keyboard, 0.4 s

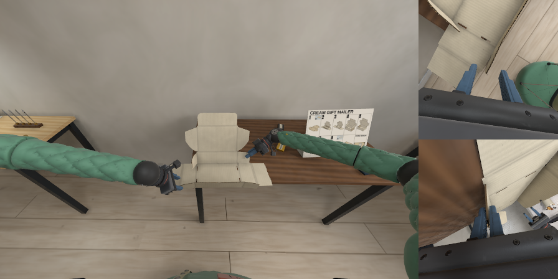R 233 648 577, -78 58 -23, 6 -31 -95, 7. L -145 597 357, 35 87 34, 36 21 -91, 43. Base. Head 0 41. Camera 699, 0 67 75, 100 0 0

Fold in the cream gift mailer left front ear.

R> f1 w1 L> d16 f44 w6 e4 j1 x18
